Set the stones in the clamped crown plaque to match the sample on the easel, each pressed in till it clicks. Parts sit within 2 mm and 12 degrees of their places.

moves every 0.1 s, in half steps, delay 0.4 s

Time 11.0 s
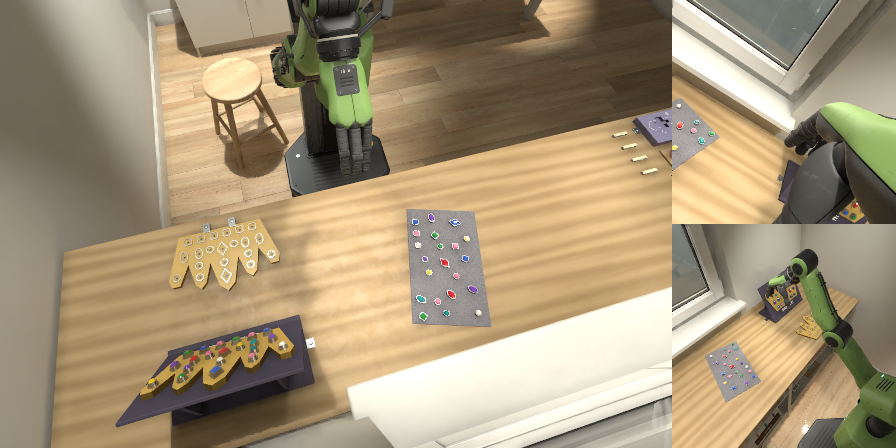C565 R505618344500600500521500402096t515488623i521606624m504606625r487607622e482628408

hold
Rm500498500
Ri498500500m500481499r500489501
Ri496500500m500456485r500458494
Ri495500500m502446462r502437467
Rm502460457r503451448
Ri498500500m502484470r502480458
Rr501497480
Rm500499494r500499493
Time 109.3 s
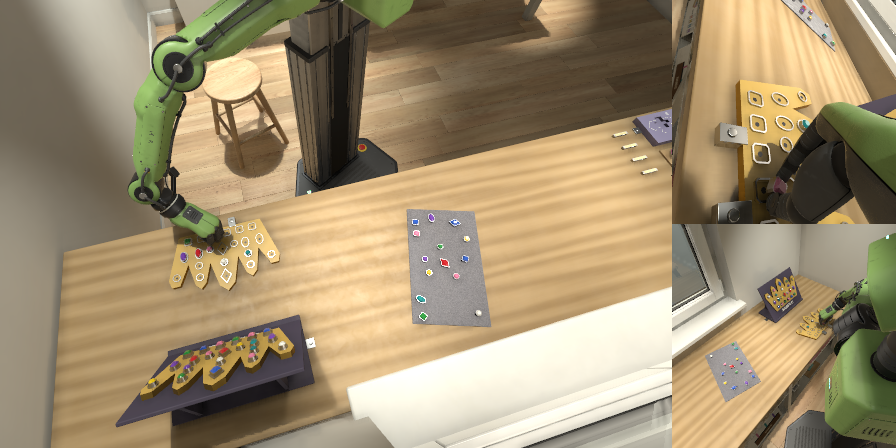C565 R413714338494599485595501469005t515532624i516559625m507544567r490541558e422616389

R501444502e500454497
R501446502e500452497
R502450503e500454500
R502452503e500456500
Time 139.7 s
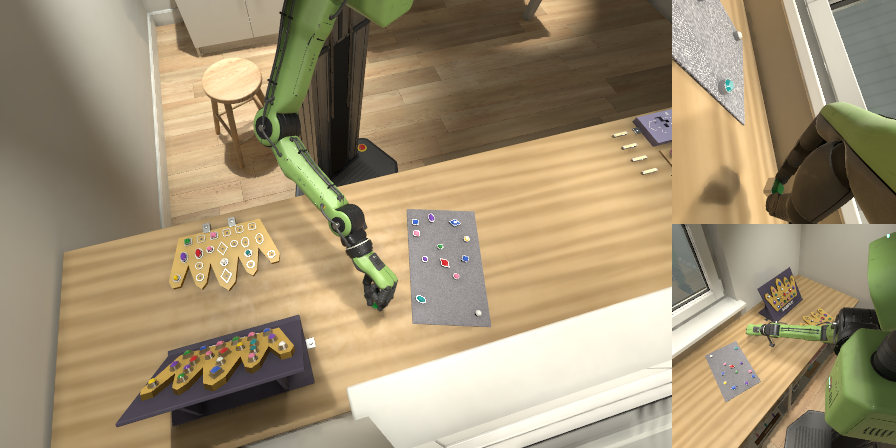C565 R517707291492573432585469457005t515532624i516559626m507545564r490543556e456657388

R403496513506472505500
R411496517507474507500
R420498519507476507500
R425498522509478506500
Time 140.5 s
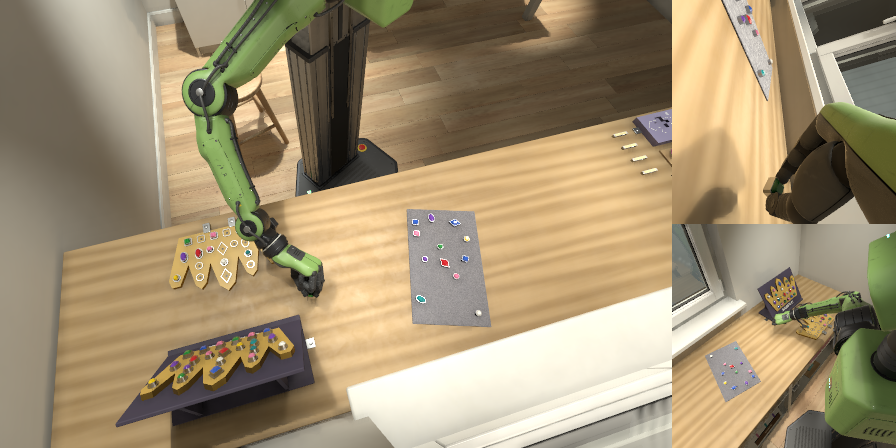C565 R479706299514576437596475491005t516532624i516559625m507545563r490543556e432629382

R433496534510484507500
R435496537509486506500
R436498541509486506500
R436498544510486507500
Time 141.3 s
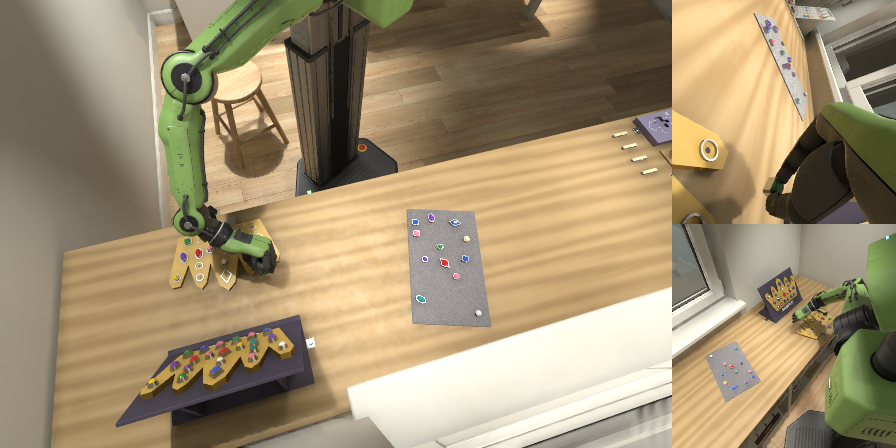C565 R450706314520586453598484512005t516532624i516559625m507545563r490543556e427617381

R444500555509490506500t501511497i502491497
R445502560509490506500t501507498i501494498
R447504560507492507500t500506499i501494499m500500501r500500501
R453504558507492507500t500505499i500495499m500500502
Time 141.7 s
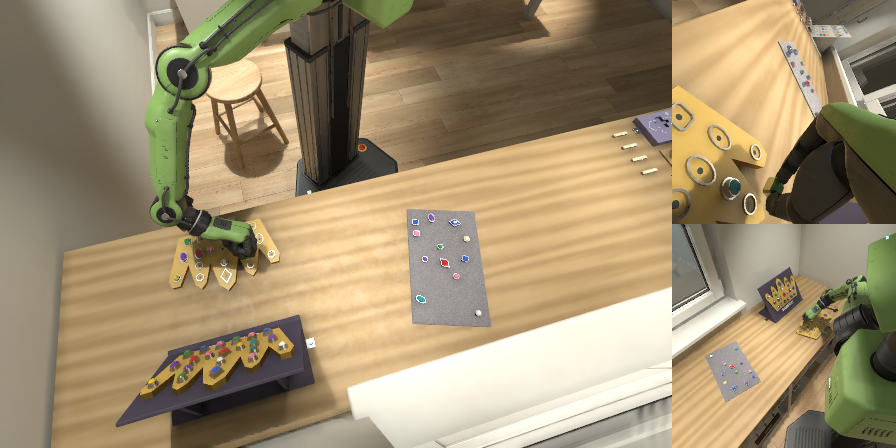C565 R436706327520590460597488520005t516532624i516559625m507545563r490543556e425615383

R460504554507494507500i500495499m500500503r500499502
R467506543505494504500r500499502
R476504532502496503500m500499502r500499502
R487502517
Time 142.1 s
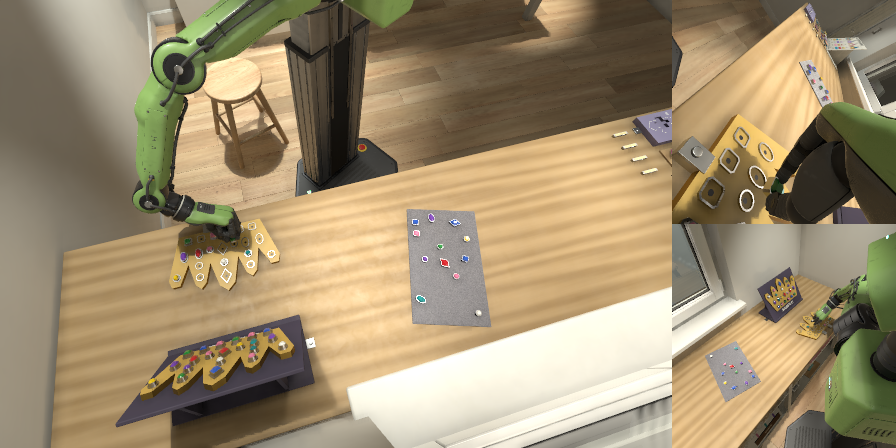C565 R426707338518592466596490525005t516532624i516559626m507545564r490543557e423613386

R496498505501500502500
R501500502
hold
hold
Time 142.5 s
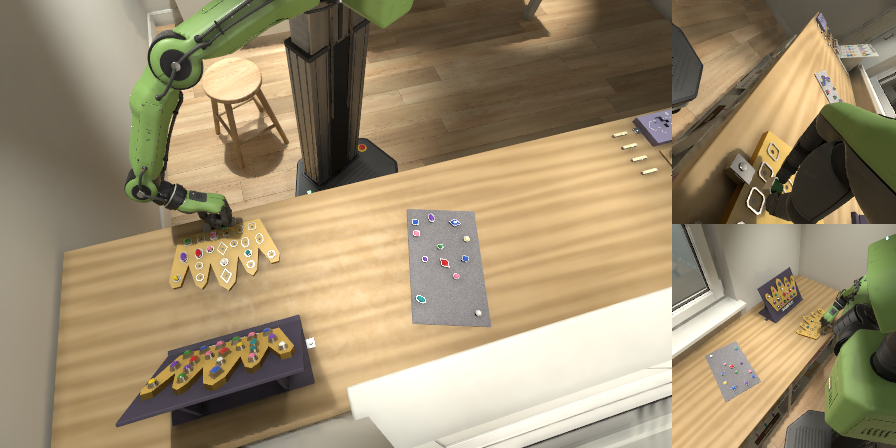C565 R420708345516593468596492527005t516532624i516560626m507544567r490541559e421613388

R499500498493494500500
R500504497486488501500
R500510497481488501500
R502516499480490502500
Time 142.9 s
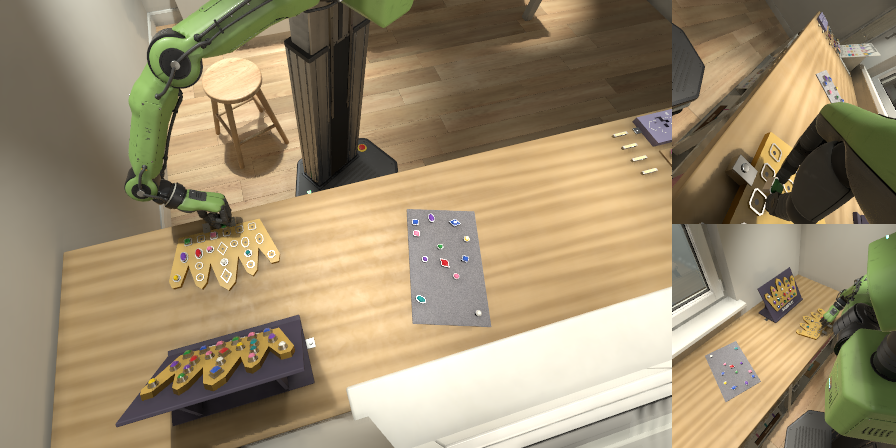C565 R420708345516593468596493528005t516532624i516560626m507544567r490541559e421613388

R502520499485496503500
R500520500491502504500
R500516500494504502500
R500512500494502502500
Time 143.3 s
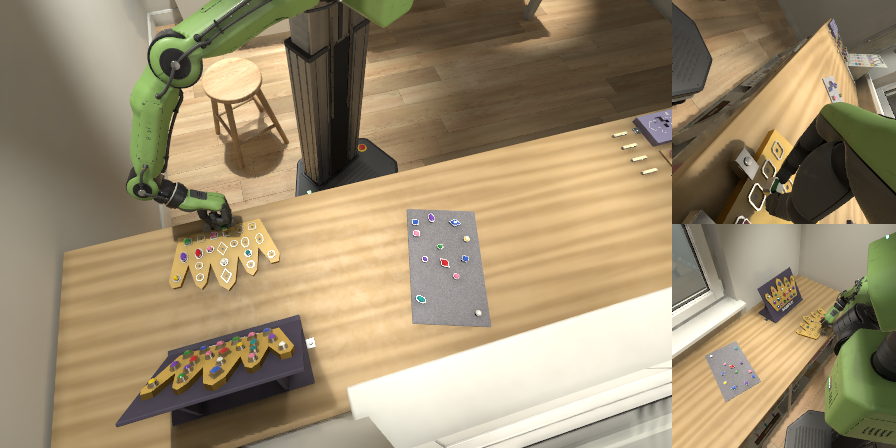C565 R421710344518589457593498536005t516532624i516560626m507544567r490541559e421614390

R500510500497502502500
R500508500498502501500
R500506500498502501500
R500506500498502501500i501494498m499500501r500500501
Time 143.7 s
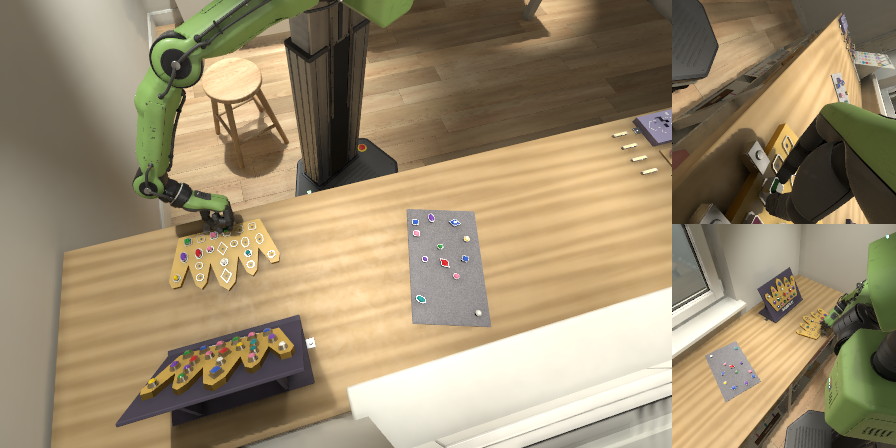C565 R420713344515587453594502534005t516532624i516560626m507544567r490541559e420616392

R500506500t501506498i501493498
Rt502507498i501492498m500501499r500500499
Rt502509498i501491498m500501498r500501498
Ri502490497m500500497r500501498
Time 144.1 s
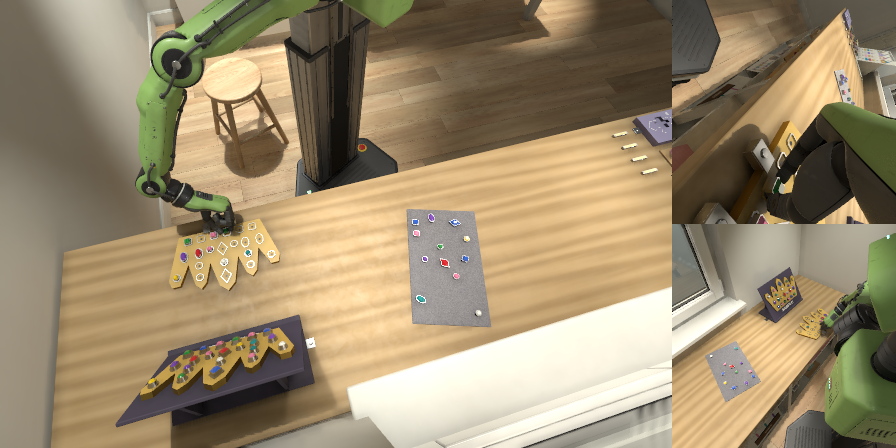C565 R420714344514586452594503533005t514532624i516560626m507543567r490541559e420617392

Rt503510497i502489496m500501497r500501498
R499500498502502499500
R499496498503502498500r500501498
R499496498
hold
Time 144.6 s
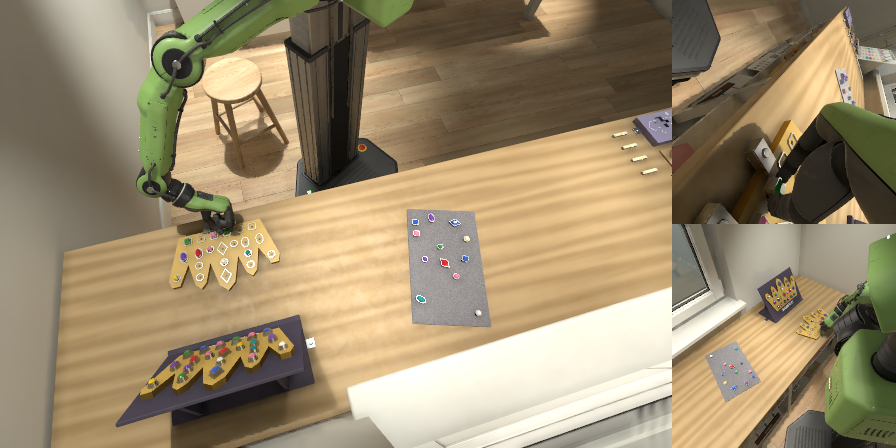C565 R420714344514586452595503532005t514532624i516559626m506544565r490542558e420617392

R500502500t501507499i501493498
R501504502498502501500t501504499i500495499m500499501r500499502
R501508502t501505499m500499502r500499503
R501508502497502500500m500499503r500499503
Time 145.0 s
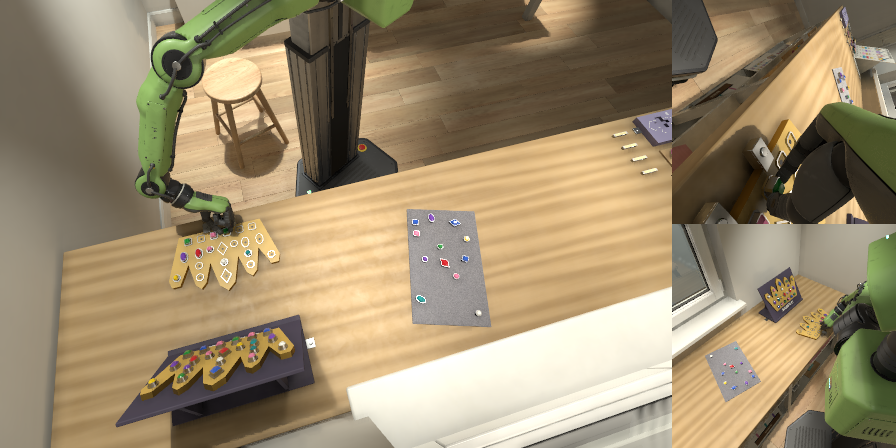C565 R420714344514587453595502532005t515532624i516559626m506545563r490543556e421617392

R501508502r500499502
R500508500t502507498i501494498
Rt502509498i501493498
Rm500500499r500501499
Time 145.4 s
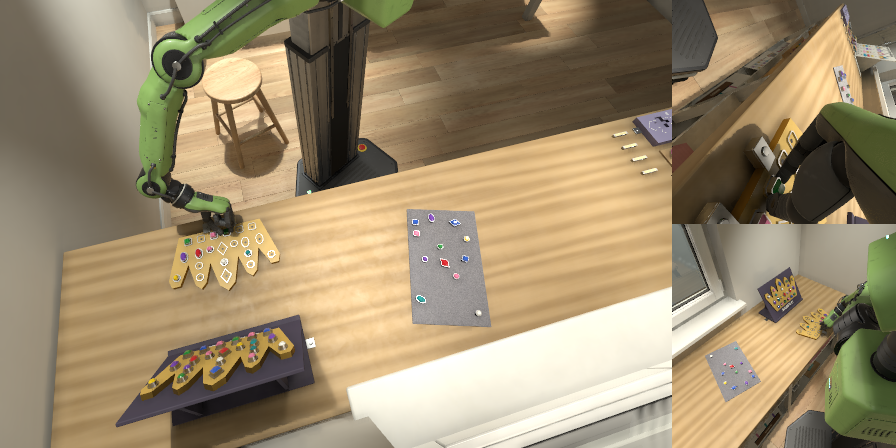C565 R420715344513586452595502531005t515532624i516559626m507544565r490542558e421618393

Rt502511497i501491497m500501498r500501498
R500506500i501490497r500501497
R500504500t502508498i501493498r500500499
Rt501503499i501498499m500499500r500500501
R500504500501500502500t500499500i500501500m500499501
Rt500498500i500502500
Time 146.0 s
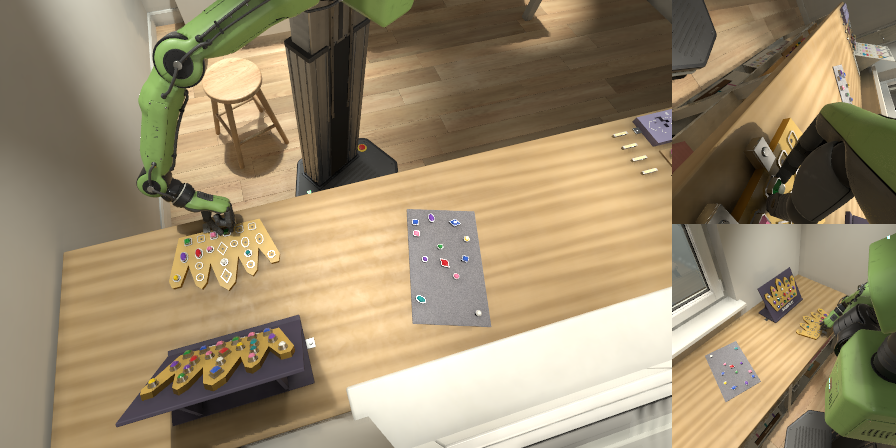C565 R421715344514586451595502530005t515532624i516559626m507545565r490543558e421618393

Rt500496500i499504500
hold
Ri499504500
Rt500501500i499505501
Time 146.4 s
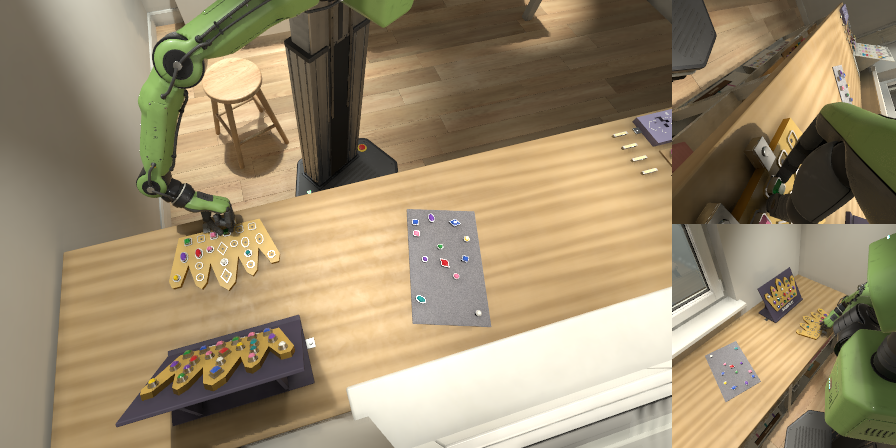C565 R420715344514586451595502531007t515531624i516560626m507544565r490543558e420618393

R501500502i499505501
R500492500504498499500i499506501
R498480501508494497500
R497468510511490495500m500500502r500499503
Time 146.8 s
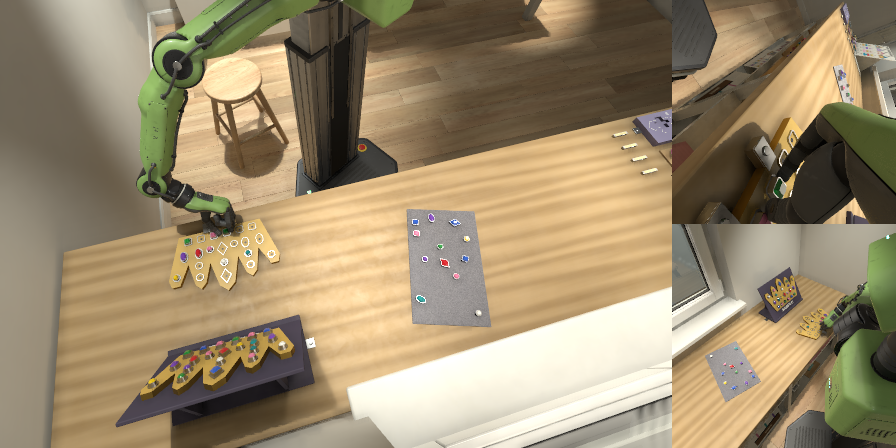C565 R420715343513586451595502530010t515528624i515561625m507544565r490543558e420618393

R496464518513488493500i500499500m500501504r500499505
R498474514509490496500m500500504r500499505
Rm500501504r500499504
Rm500500502r500499503
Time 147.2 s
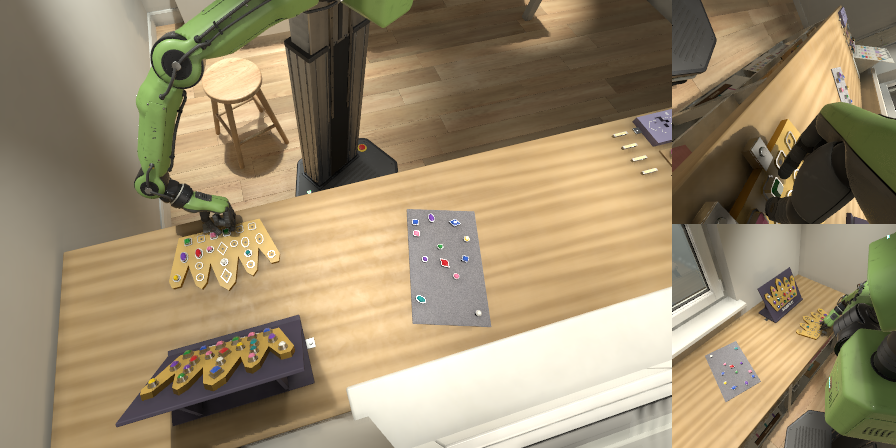C565 R420712344516588455594500533012t515529624i515567626m507544566r490543558e421615391

Rm499500502
R502502499m499500502
R503512490492504499500
R504520482484508499500m500500502
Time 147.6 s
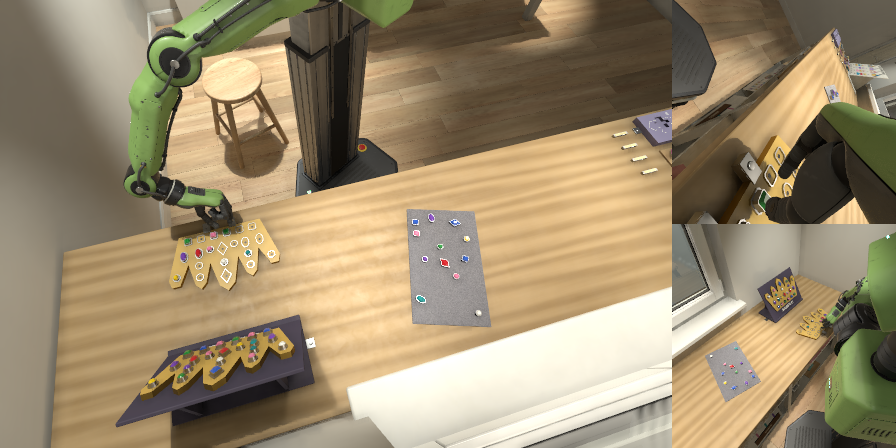C565 R420708346521589460592496538012t515529624i515566626m507545570r490541564e421613390

R502518486490508500500
hold
Rm500499501
Rt500504500i500494500
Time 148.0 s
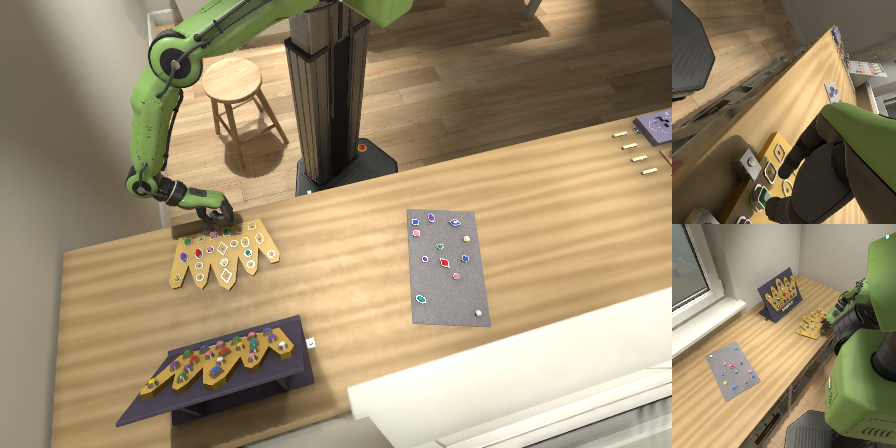C565 R420711344519587454594498535011t515529624i515566626m506544573r490541566e421616391

Ri501493500
R500500500t500504500i501493499
Rt500504500i501493499
Rt500504500
Rt500504500i500496500
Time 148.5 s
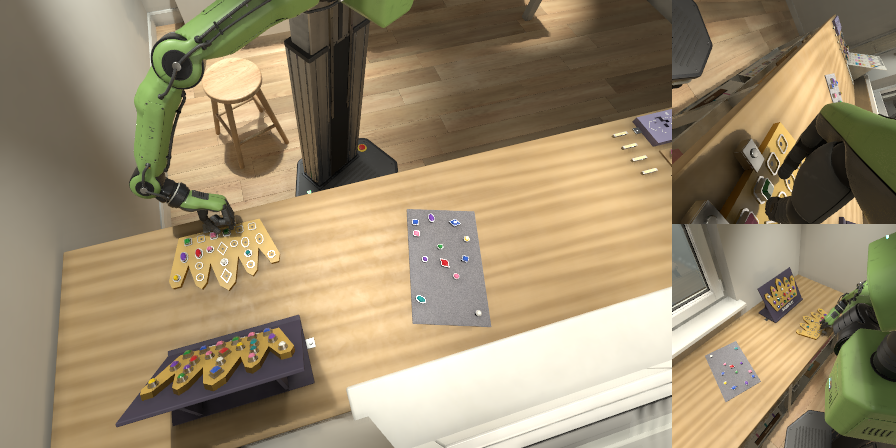C565 R420711343518587453594498534007t515531624i515563626m506543574r490541566e421617391

Rt500504500i500496500
Rt500504500
Rt500504500i500497500
R500502500497500500500t500504500
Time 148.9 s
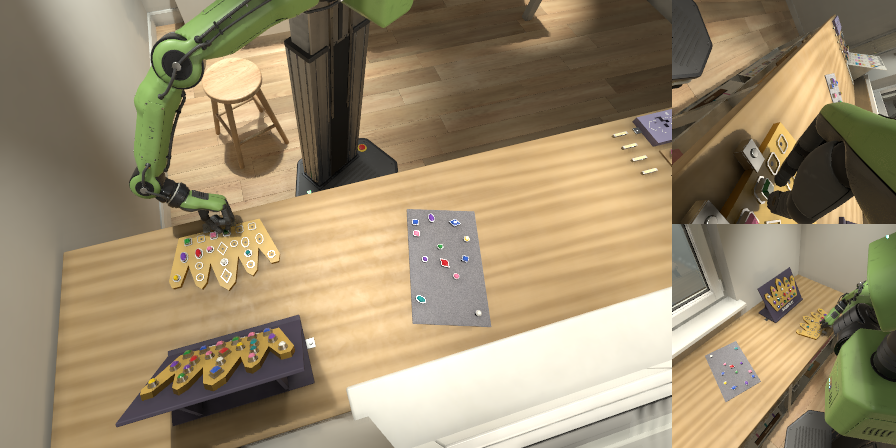C565 R420711343518587453594498534000t515536624i516555625m506543574r490541566e421617391

R500506500t500503499i500497499
R500508500498502501500t501508497i502491497m500500498r500500499
R500508500497502502500t501512496i502487496m500500497r500500497
Rm500500497
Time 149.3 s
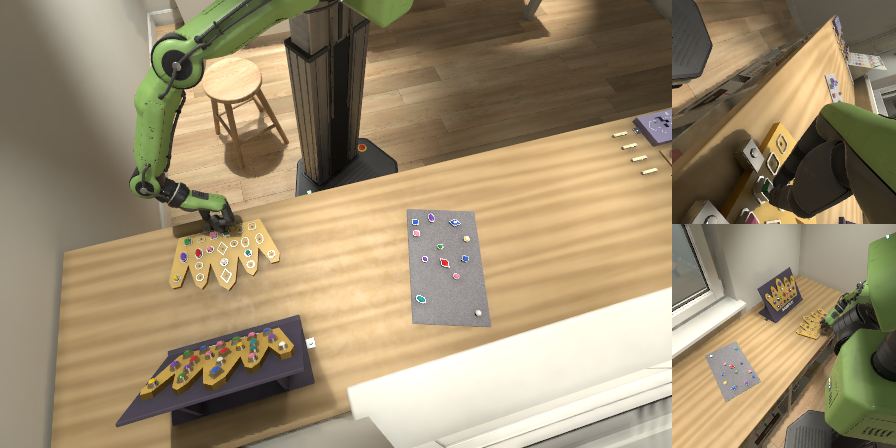C565 R420711343519586453594498534000t515539625i516553626m506543574r490541566e421617392

R498504501498502501500t501507498i501491497m500500497r500500497
Rt501505499i501496499m500500497r500500497
Rt501510497i501491497r500501498
R500500500t501509498
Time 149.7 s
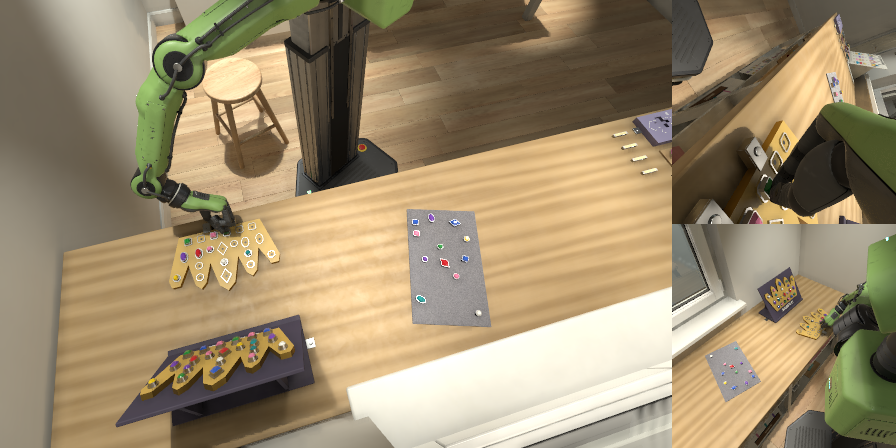C565 R420712343518586451594499533000t515541624i517551625m506543572r490541564e421618392

R499490498504498499500t501505498i501495498m500500501r500500501
R504478495508494497500t501497499i499505500m500500504r500499504
R520472480508494494500t501492500i499512501m500500505r500499505
R538474467506498491500t501493500i498515502m500500504
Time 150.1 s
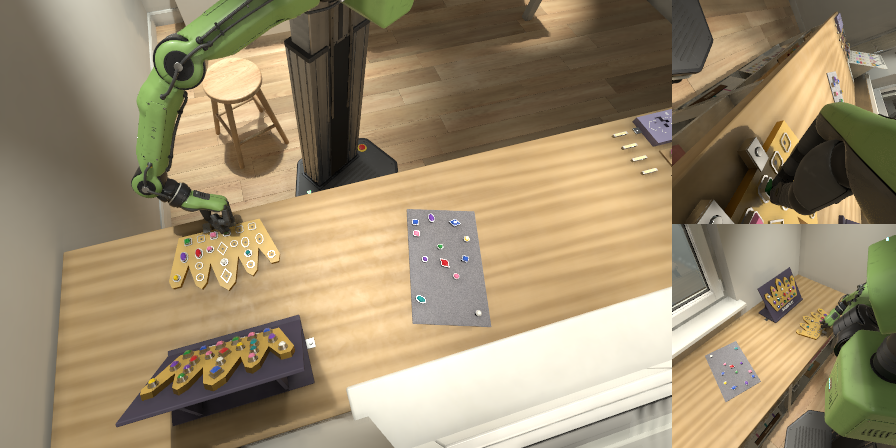C565 R420712343518585451594499533000t514541624i517551626m506543569r490541561e421618392

R559482455503500490500i499509499
R571488451500502490500t500499500i500500499
R575492450500502490500t500493500i500505499
R576494455500504490500
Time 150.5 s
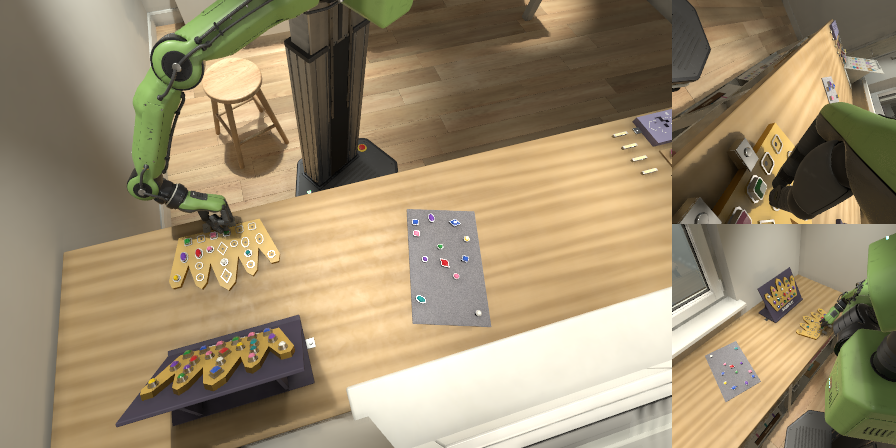C565 R423708341522587456593494536000t515535624i516557626m506543573r490540565e422616388

R578496458499504491500
R579496460499506491500
R580498464497508492500
R578500468497508492500
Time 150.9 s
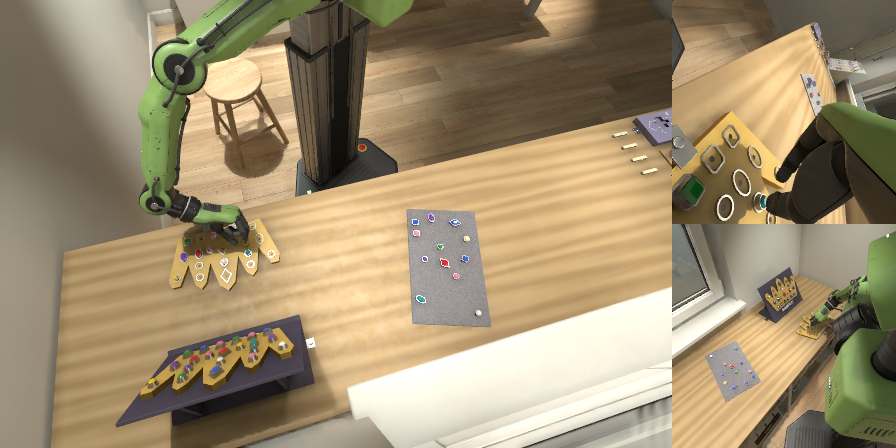C565 R438706331528586457593487535009t515529625i516564625m506543574r490540566e425615383

R579502473497510492500
R578502475497512492500
R579502480497512492500
R580504484498514494500
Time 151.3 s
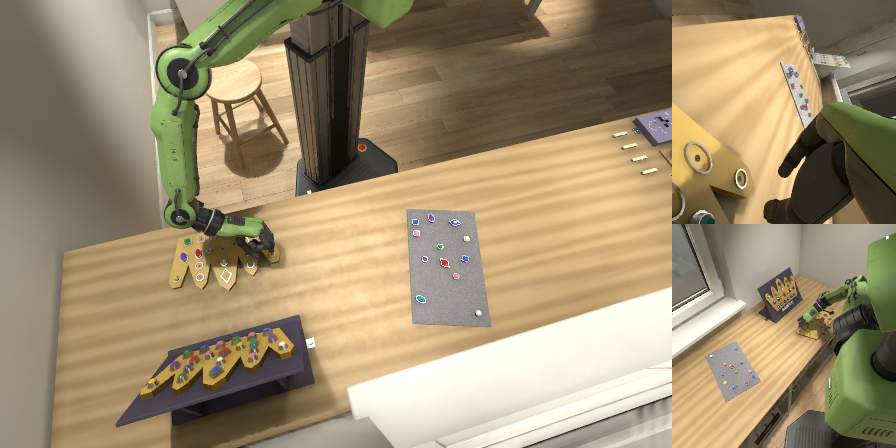C565 R455705322531583454594482530014t515526625i515567625m506543574r490540566e426616381

R581506489498516494500
R580506491498516494500
R580506494497518492500
R581504496497520492500
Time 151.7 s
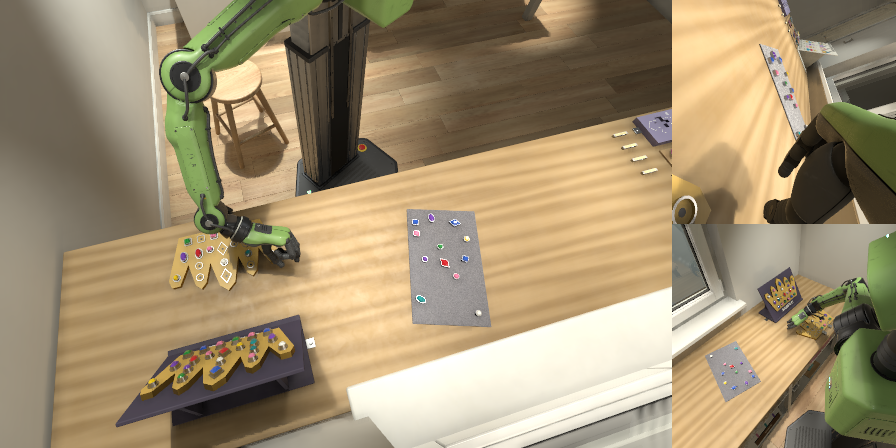C565 R474706317530581449595477521015t515526625i515567625m506543574r490540566e428619381

R580502501498524494500
R580500504498526494500
R582498507498528494500
R584498511501532494500
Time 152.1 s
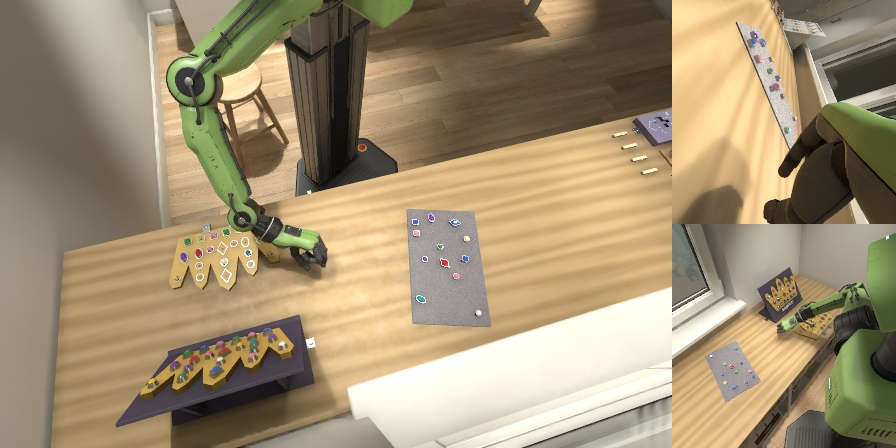C565 R491707315527578444596473508015t515526625i515567625m506543574r490540566e429626384

R585498515503534493500
R586498517505536494500
R586500517509536496500
R585500515512536496500
